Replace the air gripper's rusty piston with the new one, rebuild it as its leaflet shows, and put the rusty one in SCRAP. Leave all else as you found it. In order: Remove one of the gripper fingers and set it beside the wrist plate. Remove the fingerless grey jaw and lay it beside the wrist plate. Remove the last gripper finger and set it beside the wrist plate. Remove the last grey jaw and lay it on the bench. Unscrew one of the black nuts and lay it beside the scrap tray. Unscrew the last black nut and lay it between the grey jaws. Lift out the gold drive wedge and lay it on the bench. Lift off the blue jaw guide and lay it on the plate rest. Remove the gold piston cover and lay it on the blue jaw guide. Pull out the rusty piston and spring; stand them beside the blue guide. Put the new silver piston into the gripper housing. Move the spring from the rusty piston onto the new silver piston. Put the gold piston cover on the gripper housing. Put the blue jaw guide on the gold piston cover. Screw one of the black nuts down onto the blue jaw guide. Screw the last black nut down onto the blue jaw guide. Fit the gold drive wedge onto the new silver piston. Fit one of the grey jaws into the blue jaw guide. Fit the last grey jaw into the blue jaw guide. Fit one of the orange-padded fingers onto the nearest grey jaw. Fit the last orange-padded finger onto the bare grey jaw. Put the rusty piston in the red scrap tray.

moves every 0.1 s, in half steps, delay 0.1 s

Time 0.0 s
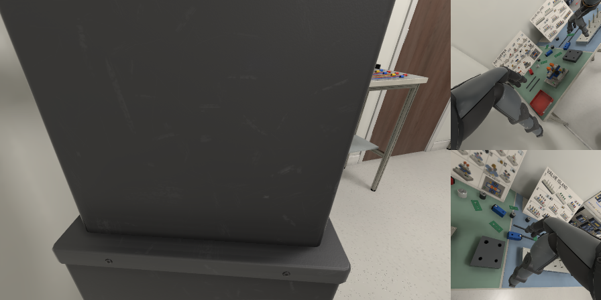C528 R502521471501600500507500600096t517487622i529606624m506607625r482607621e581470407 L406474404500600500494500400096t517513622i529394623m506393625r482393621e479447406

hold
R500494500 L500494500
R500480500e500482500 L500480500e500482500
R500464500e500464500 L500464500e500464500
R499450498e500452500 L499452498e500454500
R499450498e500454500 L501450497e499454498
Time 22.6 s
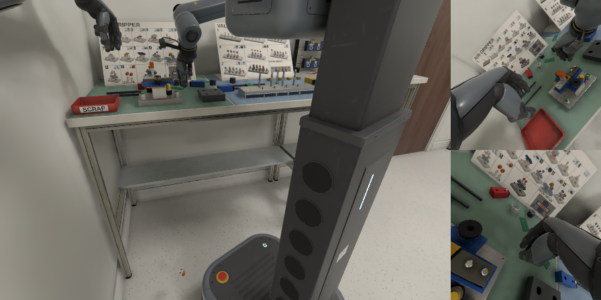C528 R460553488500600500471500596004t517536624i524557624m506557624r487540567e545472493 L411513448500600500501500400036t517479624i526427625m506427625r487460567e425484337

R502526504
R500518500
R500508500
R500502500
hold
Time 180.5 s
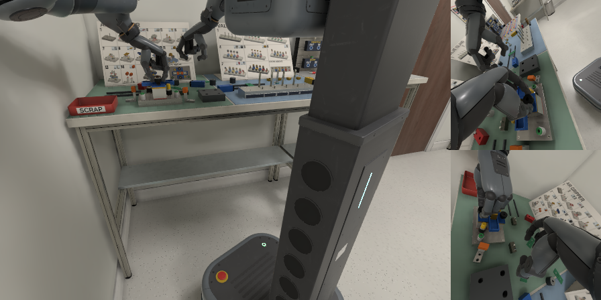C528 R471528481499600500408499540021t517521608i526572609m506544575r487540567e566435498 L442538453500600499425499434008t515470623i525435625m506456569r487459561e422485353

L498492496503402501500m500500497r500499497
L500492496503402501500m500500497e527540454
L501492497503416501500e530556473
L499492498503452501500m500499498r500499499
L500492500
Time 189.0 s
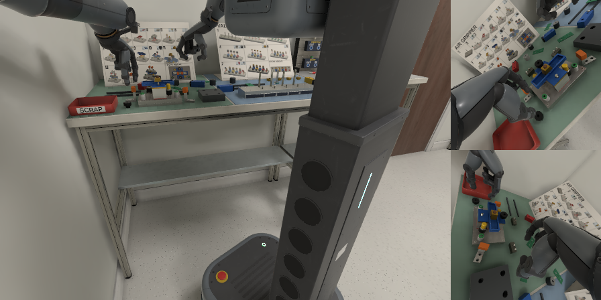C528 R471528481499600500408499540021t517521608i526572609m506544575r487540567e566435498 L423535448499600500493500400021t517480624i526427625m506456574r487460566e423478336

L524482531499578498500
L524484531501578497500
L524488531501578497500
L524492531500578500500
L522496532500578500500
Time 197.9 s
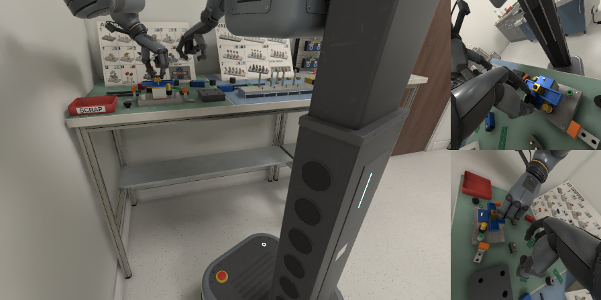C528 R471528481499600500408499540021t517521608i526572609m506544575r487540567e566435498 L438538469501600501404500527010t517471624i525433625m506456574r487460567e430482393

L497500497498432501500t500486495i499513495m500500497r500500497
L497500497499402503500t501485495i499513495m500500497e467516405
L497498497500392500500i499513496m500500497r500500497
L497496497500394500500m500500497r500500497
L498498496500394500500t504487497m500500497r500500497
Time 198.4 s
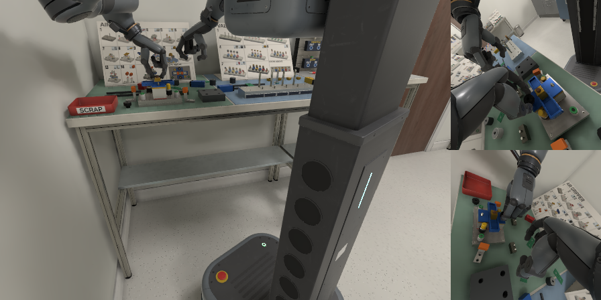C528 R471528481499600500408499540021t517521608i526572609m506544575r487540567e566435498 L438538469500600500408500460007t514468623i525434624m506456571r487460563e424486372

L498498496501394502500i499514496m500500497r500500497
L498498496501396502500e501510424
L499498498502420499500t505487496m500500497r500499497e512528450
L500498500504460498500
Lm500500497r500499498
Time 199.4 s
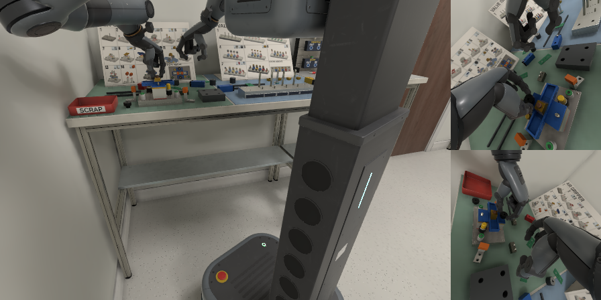C528 R471528481499600500408499540021t517521608i526572609m506544575r487540567e566435498 L438537468501600501469501405008t516469623i525434625m506455564r487458557e424490356

L497500499498500501500
hold
Lt502493498i499508497
Lt502492498i499509497m500500499r500499499
Lt501494498i499507498
Lt501498500i500502500m500500499r500500499
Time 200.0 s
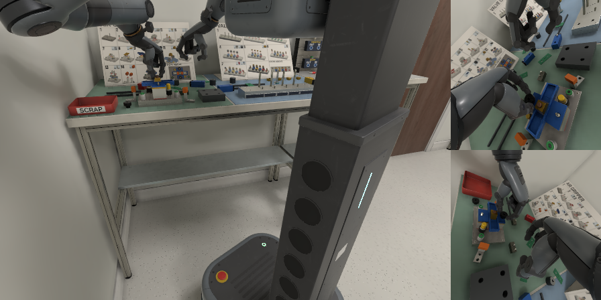C528 R471528481499600500408499540021t517521608i526572609m506544575r487540567e566435498 L437538468500600500469500405008t517469623i525434625m506455564r486457557e424490356

L500498500500506500500t500501500i500499500m500500501r500501501
L500500500500540500500t500502500i500499500m500500501
L498500501500578500500t500502500i500498500
L499500503500600500500t500503500i500498500
L502498504501606497500t500504500i500498500
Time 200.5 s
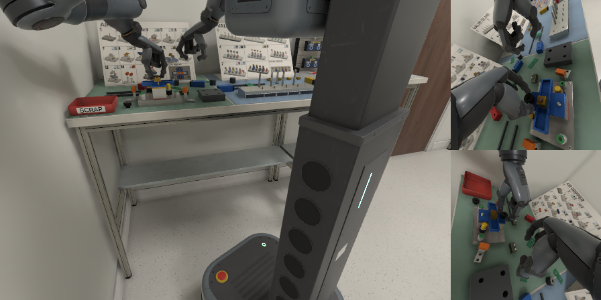C528 R471528481499600500408499540021t517521608i526572609m506544575r487540567e566435498 L437538468499600500429499430013t517472623i526429625m506455565r487458558e423487365

L503498503501608497500t500503500
L505498502500608500500t500498500i500501500m500501510r500502509
L505498502500608500500t500495500
L506498504499602498500
L505500502498566501500t500499500i500502500
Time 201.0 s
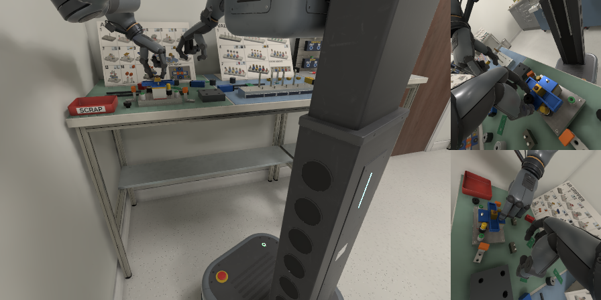C528 R471528481499600500408499540021t517521608i526572609m506544575r487540567e566435498 L438538469501600501402500520011t517471623i526430625m506457574r487460566e430484391

L503500501498522501500t500497499i499506499r500499500
L498498496498466501500t501493498i499511498m500500497r500500497
L496498495498420501500t501487496i499514496
L496498495498398501500m500500497r500500497e468516401
L496498495500392500500t503487497i499513496m500500497r500500497
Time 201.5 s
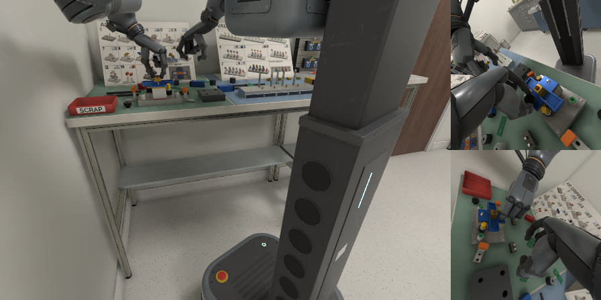C528 R471528481499600500408499540021t517521608i526572609m506544575r487540567e566435498 L438538469500600499401500484007t515469623i525434625m506456572r487460564e426486382

L496498495501392502500m500500497r500500497
L498498494500392500500m500500497r500500497
L498500496500396500500i499514496m500500497r500500497
L498500496500400500500t504490497i499512496
L501498497503432501500t502496499i500505499m500501500r500500501
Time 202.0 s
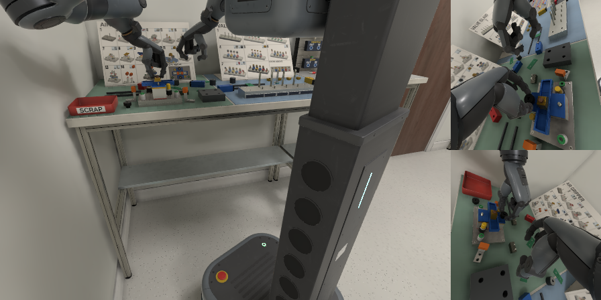C528 R471528481499600500408499540021t517521608i526572609m506544575r487540567e566435498 L437537468500600499457499410007t515468623i525434625m506456567r487460559e423488358

Lt499500500i500499500m500500502
L498502501500526500500t499501500i500499500
L498502501500572500500t500501500i500498500
L499500503502596499500t500502500i500499500
L502498504501606497500t500503500i500499500
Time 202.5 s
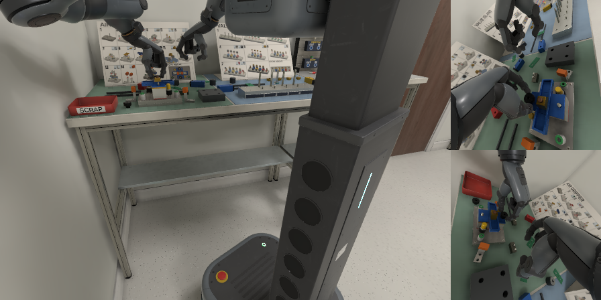C528 R471528481499600500408499540021t517521608i526572609m506544575r487540567e566435498 L437538468499600500432499427010t515470623i526430625m506456569r487460561e423486364

L503498503499608498500
L505498502499608498500t502500501i500501500m500500506r500500505
L505498502500608500500t503499500i500503499r500500506
L506498504500608500500t502494499i499507499m500500503r500500503
L503498503500576500500t501499500i500501500r500500501
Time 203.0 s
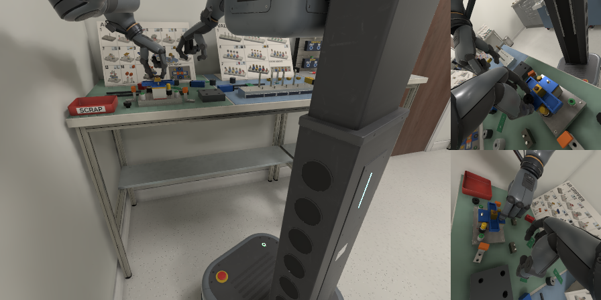C528 R471528481499600500408499540021t517521608i526572609m506544575r487540567e566435498 L438538469500600501401500517010t517470623i525432625m506456574r487460566e429483390

L502498499498532501500t500499500i500501500m500500501r500500501
L499500498498476501500t500493498i499506498m500500499r500500499
L497500497498428501500t501488496i499512496m500500497r500500497e473512435
L496500495498402501500t502486496i499512496
L497498497500392500500i499512497m500500497r500500497
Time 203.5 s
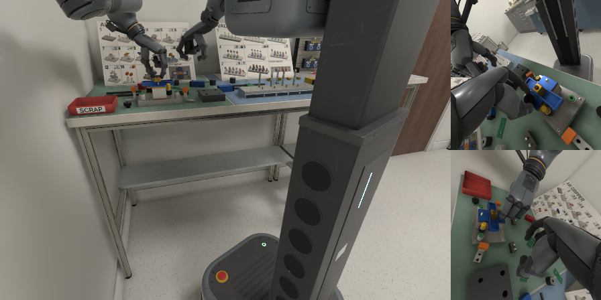C528 R471528481499600500408499540021t517521608i526572609m506544575r487540567e566435498 L438538469499600499401499488007t515468623i525433624m506456572r487460564e426484383

L498498496500392500500m500500497r500500497
L498498496500392500500t503489497m500500497
L498500496501394502500i499513496m500500497r500500497
L499500498503398501500e504512425
L499498498504426498500m500500497r500499497e512526452
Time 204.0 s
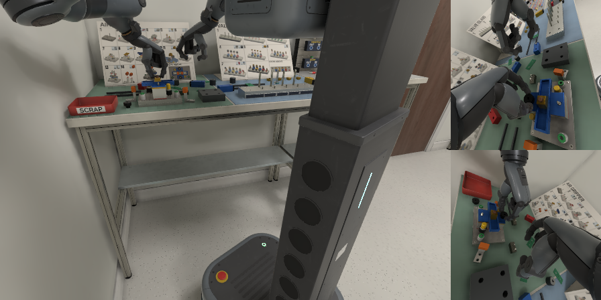C528 R471528481499600500408499540021t517521608i526572609m506544575r487540567e566435498 L437538468500600499455499411007t516468623i525433624m506456567r487460559e423487359

L500498500502466499500
hold
Lt503493498i499508498m500499498r500499499
Lt503494499i499506499
Lt501497499i500503499m500500499
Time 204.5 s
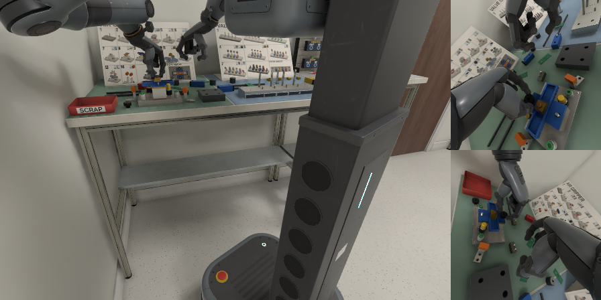C528 R471528481499600500408499540021t517521608i526572609m506544575r487540567e566435498 L437537468500600500469500405009t516469623i525433624m506455564r487458557e424490356

L500500500500498500500t499500500i500501500m500501501r500501501
L498502501500524500500t499500500i500499500
L498502501500566500500t500501500i500499500
L499500503500594500500t500501500i500499500
L502500504501604497500
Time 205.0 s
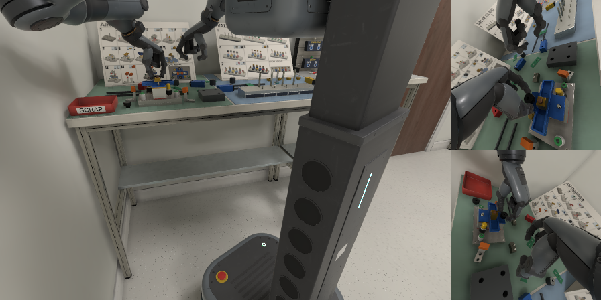C528 R471528481499600500408499540021t517521608i526572609m506544575r487540567e566435498 L437538468499600500435499424011t516471623i526430625m506456565r487459558e423487363

L503498503501608497500
L503498503500608500500
L505498502500608500500t501500500m500500510r500501509
L504498500499608498500t502496499i500504499m500500509r500501508
L504498500499584498500t502491498i499509498m500499504r500500504
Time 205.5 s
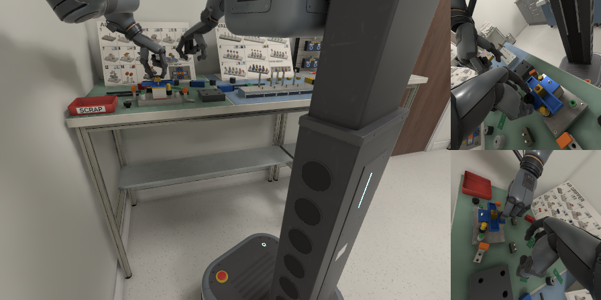C528 R471528481499600500408499540021t517521608i526572609m506544575r487540567e566435498 L438538469500600501400500503011t516471623i526430625m506457570r487460562e427485384

L503498501498544501500t502487497i499513497m500500497r500500497
L499500498498490501500t501488497r500500497
L498498496498436501500t501488497m500500497r500500497
L498498496498404501500t501488497i499512497m500500497r500500497e468518407
L497500497500394500500m500500497
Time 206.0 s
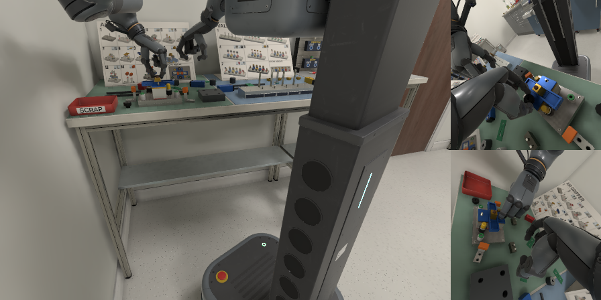C528 R471528481499600500408499540021t517521608i526572609m506544575r487540567e566435498 L438538469500600500400500491007t515468623i525433624m506456568r487460561e427485384

L497500497500392500500t503488497m500500497r500499497
L498498496500394500500
L499500498501396502500m500499498r500499498
L497502499501396502500
L499500498502416499500t502494498i500507498
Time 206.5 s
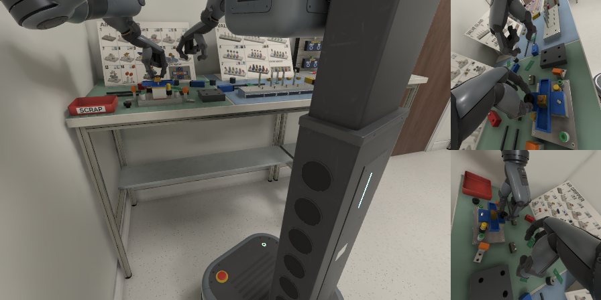C528 R471528481499600500408499540021t517521608i526572609m506544575r487540567e566435498 L437537468499600499452499413007t516468623i525433625m506456565r487459557e423488359

L500500500502456499500t500499500i500501500m500501501r500500501
L498502501500506500500t499501500i500499500
L496502502500556500500t500501500i500498500
L497500503500590500500t500501500i500498500
L502500504502604499500t500502500i500498500
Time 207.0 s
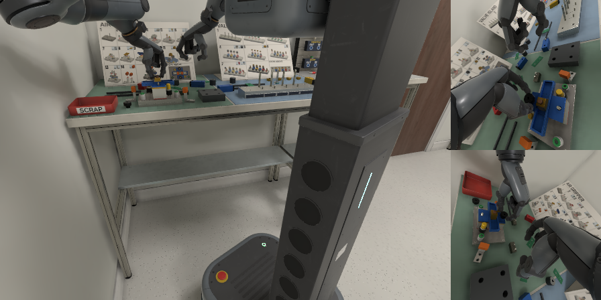C528 R471528481499600500408499540021t517521608i526572609m506544575r487540567e566435498 L437538468499600500437499422010t515470623i526430625m506457566r487459558e423487362

L503500503501608497500
L505498502499608498500
L506496504499610498500t502500500i500501500m500499509r500501508
L505498502499608498500t502495499i499505499
L505498502499592498500t502490498i499510498m500499504r500500503
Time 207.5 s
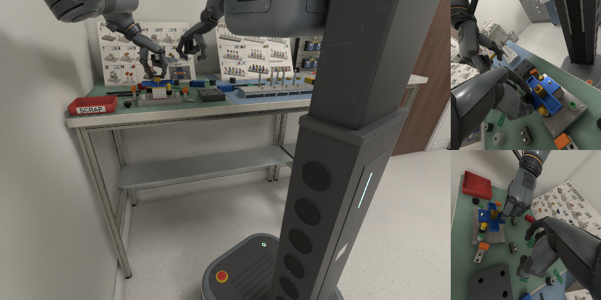C528 R471528481499600500408499540021t517521608i526572609m506544575r487540567e566435498 L437538469500600500400500508010t516470623i526430625m506456572r487460564e428484388

L504498500500552500500t501498500i500503500m500500503r500500502
L502498499500502500500i500502500m500500501
L501498497498448501500t500494498i499507498m500500499r500499500e479506455
L498500496498410501500t500488496i499512496m500500497r500500497
L498498496500396500500t501487496m500500497
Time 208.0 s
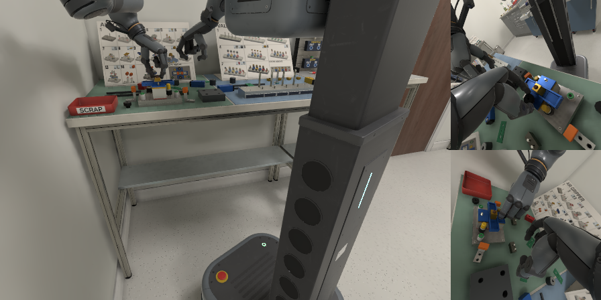C528 R471528481499600500408499540021t517521608i526572609m506544575r487540567e566435498 L438538469499600499400499495008t516469623i525433624m506456572r487459564e427484385

L497498497500394500500i499512497m500500497r500500497
L497498499500394500500t503488497m500500497r500500497
L497498499500394500500m500500497
L497500499501396502500m500500497r500500497
L499500498503410501500e510522440
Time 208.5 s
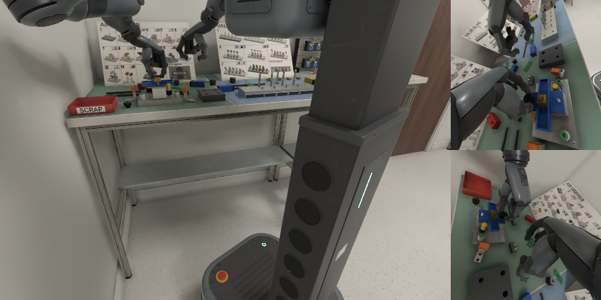C528 R471528481499600500408499540021t517521608i526572609m506544575r487540567e566435498 L437537468499600499448498414007t516468623i525433625m506456568r487460560e423487360

L500498500504448498500m500500497r500499497
hold
hold
Lm500499498r500499499
Lt502492498i499508498m500499499
Lt501498500i500502500m500500501
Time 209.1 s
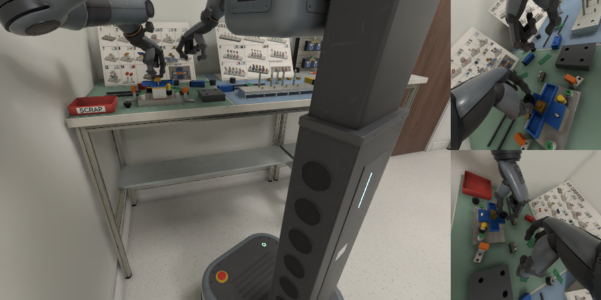C528 R471528481499600500408499540021t517521608i526572609m506544575r487540567e566435498 L438537468500600500469501405008t516468623i525433624m506455564r487458557e424490356

L496500502498512501500t500501500i500499500m500501501r500501501
L496500502498548501500t500501500i500499500
L497502503500584500500t499502500i500498500
L500500504500604500500t500502500
L503500503499608498500i500499500
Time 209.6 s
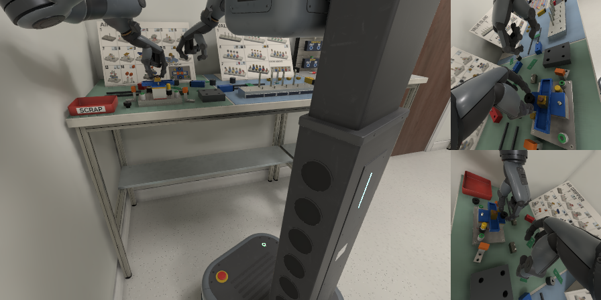C528 R471528481499600500408499540021t517521608i526572609m506544575r487540567e566435498 L437538468499600500427499432012t515471623i526430625m506456565r487459558e423487366

L505498502499610498500
L505498502499610498500t501497500m500500510r500501509
L505498502499608498500t501497499i499504499m500500509
L507498501499598498500t501492498i499509498m500500505r500500505
L504498500499562498500t502489497i499513497m500500497r500499498
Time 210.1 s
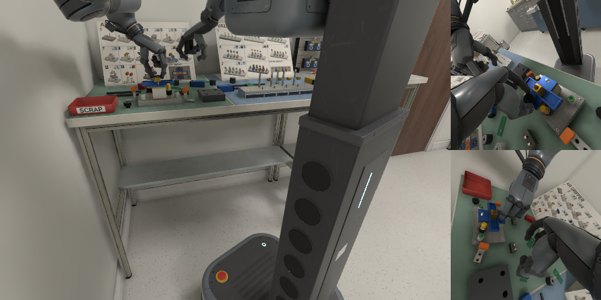C528 R471528481499600500408499540021t517521608i526572609m506544575r487540567e566435498 L438538469500600501402500521008t517469623i525432624m506456573r487460566e430483392

L502498499498514501500t501488497i499513497m500500497r500500497
L499498498498456501500m500500497r500500497
L498498496500414500500t501487497m500500497r500500497
L498498496500398500500m500500497e467516399
L498498496500394500500t503488496i499512496m500500497r500500497
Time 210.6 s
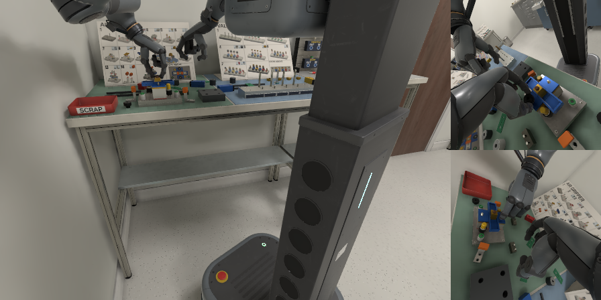C528 R471528481499600500408499540021t517521608i526572609m506544575r487540567e566435498 L437538469499600500401499489006t515468623i525433625m506456568r487460561e428485386

L499498498500394500500
L499498498500394500500t504488496m500500497r500499497
L499500498500396500500
L499500498502404499500t503491498i499509498
L499498498502440499500t501497499i500503499m500500501r500501501
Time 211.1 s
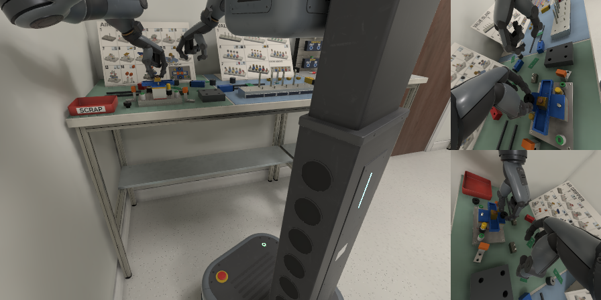C528 R471528481499600500408499540021t517521608i526572609m506544575r487540567e566435498 L437537468500600499460499408007t516468623i525433624m506456564r487459557e423488358

L498498501502484499500t499500500i500499500m500500502
L499500503500536500500t499501500i500499500
L499500503500580500500t500502500i500498500
L499500503500602500500
L502500504499606498500
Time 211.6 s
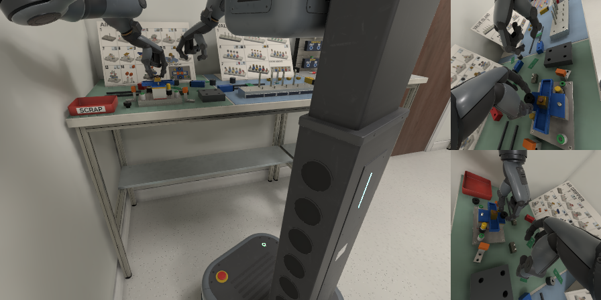C528 R471528481499600500408499540021t517521608i526572609m506544575r487540567e566435498 L437537468499600500429499430011t515470623i526429625m506456566r487460558e423486365

L504498505499608498500
L505498502501608497500t501499500i500499500m500500509r500500508
L507498501499608498500t502499500i500501500
L506500500499602498500t502495499i500506499m500500505r500500505
L504498500499570498500t502490498i499511498m500500498r500499498
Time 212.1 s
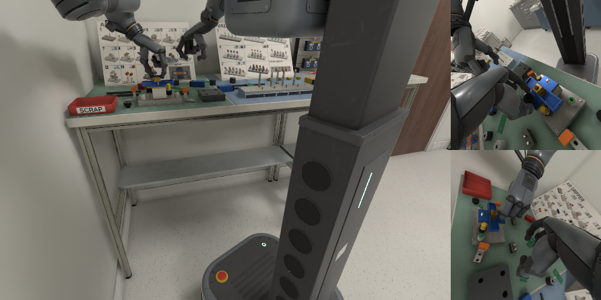C528 R471528481499600500408499540021t517521608i526572609m506544575r487540567e566435498 L438537469500600501402500519009t517470623i526431624m506457574r487460565e429483391

L503498501498524501500t501488497i499512497r500500497
L502498499498468501500m500500497r500500497
L501498497498422501500t500488496i499512497m500500497r500500497e472514427
L498498496500398500500t501487496m500500497
L499498498500394500500m500500497r500500497
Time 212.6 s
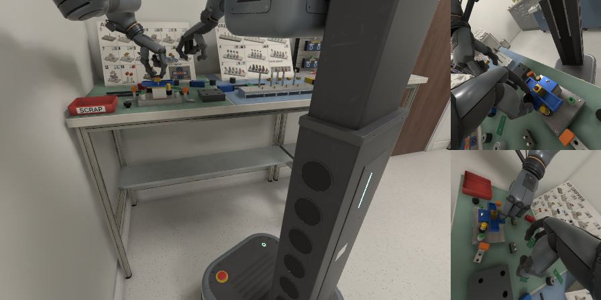C528 R471528481499600500408499540021t517521608i526572609m506544575r487540567e566435498 L437538468499600500402499483006t515467623i525433624m506457569r487459561e426485381

L500498500500394500500t503489497i499510497m500500497r500499497
L498500501500394500500t504488497i499512497m500500497e486500404
L498500501500396500500m500500497r500499498
L500500500502400499500i499511497m500499498r500499499e507520432
L500500500502432499500t502487496r500499499e515534457
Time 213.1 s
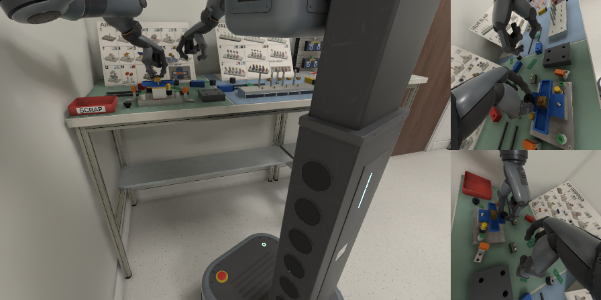C528 R471528481499600500408499540021t517521608i526572609m506544575r487540567e566435498 L437537468500600499450499414007t517468623i525433624m506457565r487458557e422486361

L498500501502472499500
L497500503t502489497i499509498m500499499
Lt502488496i499510497
Lt502489497i499509498
Lt501495499i500504499
Lt500501500i500499500m500501501
L497502503498532501500i500499500
